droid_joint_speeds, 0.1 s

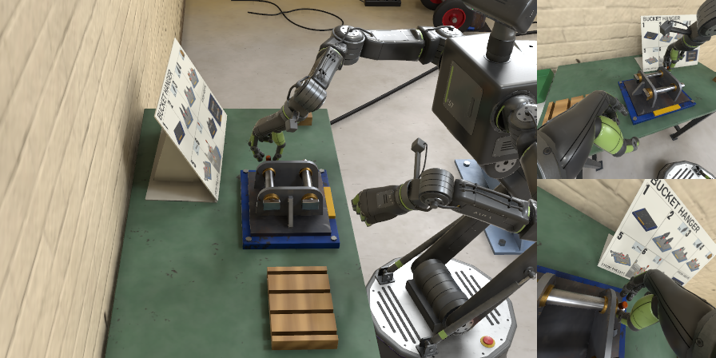R joints 98 3 -96 59 65 -90 88, 627 -31 966, -5 0 -100, 83 -55 -4, 24, tips 15 27 124, 24 66 125, 7 67 125, -10 41 66, -22 39 59. L joints 67 72 -50 97 109 -69 20, 479 289 1019, -20 -55 -81, -97 25 7, 29, tips 15 -16 124, 15 -77 125, 7 -43 74, -10 -40 66, -21 -39 60. Torso joints 364. Base. Camera 1106 1419 2072, -25 -75 -61, -96 29 3

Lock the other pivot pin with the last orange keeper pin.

[0.11, 0.31, 0.08, 0.49, 0.04, -0.17, 0.10, 0.71, 0.000, 0.000, 0.000, 0.000, 0.000, 0.000, 0.000, 0.000, 0.000, 0.000, 0.000, 0.000, 0.000, 0.000, 0.000, 0.00, 0.00, 0.00, 0.01, -0.01, 0.00, 0.01, 0.70, 0.000, 0.000, 0.000, 0.000, 0.000, 0.000, 0.000, 0.000, 0.000, 0.000, 0.000, 0.000, 0.000, 0.000, 0.000, 0.000, 0.000, 0.000, 0.00]
